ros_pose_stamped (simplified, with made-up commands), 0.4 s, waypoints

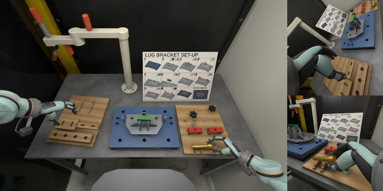R 283 -312 60, 14 73 -67, 98 0 21, 18, tips 12 23 104, 20 54 105, 5 54 105. L 346 316 213, 0 0 -100, -77 64 0, 60, tips 13 -3 104, 20 -75 105, 5 -75 105. Base. Head 0 50. Camera 81 0 690, 62 0 -78, 0 -100 0
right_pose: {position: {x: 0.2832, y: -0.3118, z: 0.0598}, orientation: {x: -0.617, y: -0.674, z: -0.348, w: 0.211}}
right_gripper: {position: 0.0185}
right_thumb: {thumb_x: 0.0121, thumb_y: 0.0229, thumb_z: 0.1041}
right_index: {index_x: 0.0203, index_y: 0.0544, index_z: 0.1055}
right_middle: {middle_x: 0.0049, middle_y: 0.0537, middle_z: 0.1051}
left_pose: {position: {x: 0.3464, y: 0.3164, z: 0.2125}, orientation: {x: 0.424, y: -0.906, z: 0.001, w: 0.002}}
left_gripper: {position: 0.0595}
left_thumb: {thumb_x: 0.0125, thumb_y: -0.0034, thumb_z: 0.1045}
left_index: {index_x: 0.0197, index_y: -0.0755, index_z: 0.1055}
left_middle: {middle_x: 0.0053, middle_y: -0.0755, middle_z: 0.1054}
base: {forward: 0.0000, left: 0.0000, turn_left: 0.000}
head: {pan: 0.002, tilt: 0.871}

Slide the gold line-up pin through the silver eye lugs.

right_pose: {position: {x: 0.3008, y: -0.2810, z: 0.1085}, orientation: {x: -0.617, y: -0.676, z: -0.344, w: 0.209}}
right_gripper: {position: 0.0041}
right_thumb: {thumb_x: 0.0160, thumb_y: 0.0477, thumb_z: 0.0944}
right_index: {index_x: 0.0181, index_y: 0.0407, index_z: 0.1007}
right_middle: {middle_x: 0.0046, middle_y: 0.0419, middle_z: 0.1002}
left_pose: {position: {x: 0.3454, y: 0.3163, z: 0.2130}, orientation: {x: 0.421, y: -0.907, z: 0.003, w: 0.003}}
left_gripper: {position: 0.0597}
left_thumb: {thumb_x: 0.0125, thumb_y: -0.0030, thumb_z: 0.1045}
left_index: {index_x: 0.0196, index_y: -0.0757, index_z: 0.1054}
left_middle: {middle_x: 0.0054, middle_y: -0.0750, middle_z: 0.1054}
base: {forward: -0.0002, left: 0.0000, turn_left: 0.000}
